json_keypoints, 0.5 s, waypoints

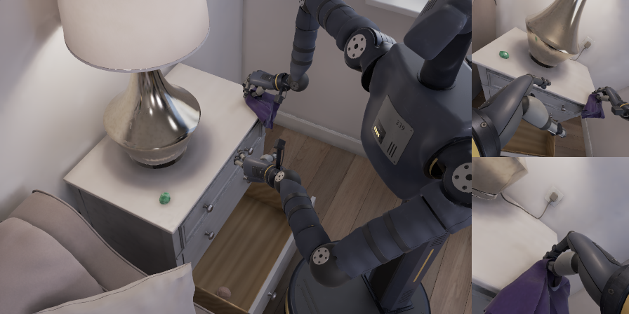R 248 -660 777, 35 -32 -88, 65 -60 47, 0, tips 14 37 125, 23 49 125, 6 49 126, -10 43 56, -22 42 51. L 331 -287 871, -42 -78 -47, -91 39 17, 96, tips 15 12 123, 24 -106 124, 6 -106 125, -10 -40 66, -21 -39 59. Camera 692 662 2007, -19 -63 -75, -96 28 1
{"right": {"points": [206.5, -622.2, 882.7, 241.6, -654.2, 772.0, 254.5, -666.2, 781.4], "thumb": [14.3, 37.4, 125.4], "index": [22.6, 49.3, 125.4], "middle": [6.5, 48.8, 125.8], "ring": [-9.7, 42.6, 55.9], "little": [-21.9, 41.6, 50.8]}, "left": {"points": [380.8, -194.0, 927.7, 278.1, -264.6, 880.5, 383.3, -309.5, 861.3], "thumb": [14.8, 12.1, 122.9], "index": [24.0, -105.7, 124.3], "middle": [6.1, -106.4, 125.4], "ring": [-9.5, -39.9, 65.7], "little": [-20.9, -38.8, 59.2]}}

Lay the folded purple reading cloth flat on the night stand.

{"right": {"points": [332.5, -642.1, 876.6, 371.2, -669.4, 765.9, 385.5, -679.8, 775.3], "thumb": [19.6, 75.1, 106.3], "index": [18.7, 32.0, 116.6], "middle": [3.8, 31.0, 114.7], "ring": [-9.8, 42.8, 55.6], "little": [-21.5, 41.6, 50.8]}, "left": {"points": [380.8, -194.0, 927.6, 278.1, -264.6, 880.4, 383.3, -309.6, 861.2], "thumb": [15.6, 12.3, 122.9], "index": [24.0, -105.7, 124.5], "middle": [6.2, -106.6, 125.4], "ring": [-9.6, -39.8, 65.7], "little": [-20.6, -38.8, 59.2]}}
